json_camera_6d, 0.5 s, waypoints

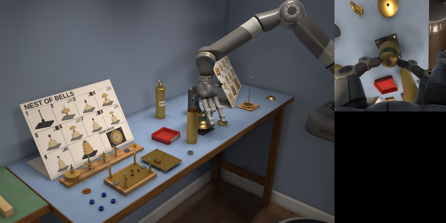R 174 17 1546, 0 92 39, 47 35 -81, 39, tips 0 -36 160, 30 120 160, 0 27 159, -30 117 164. Camera 701, 0 -92 -39
{"arm": {"position": [0.174, 0.017, 1.546], "rotation": [0.881, -0.185, 0.436, 0.474, 0.346, -0.810], "gripper": 0.039, "thumb": [0.000, -0.036, 0.160], "index": [0.030, 0.120, 0.160], "middle": [0.000, 0.027, 0.159], "ring": [-0.030, 0.117, 0.164]}}

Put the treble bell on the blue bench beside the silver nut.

{"arm": {"position": [0.174, 0.017, 1.546], "rotation": [0.881, -0.184, 0.436, 0.473, 0.339, -0.813], "gripper": 0.022, "thumb": [0.000, -0.031, 0.156], "index": [0.030, 0.105, 0.171], "middle": [0.000, 0.022, 0.158], "ring": [-0.030, 0.111, 0.167]}}
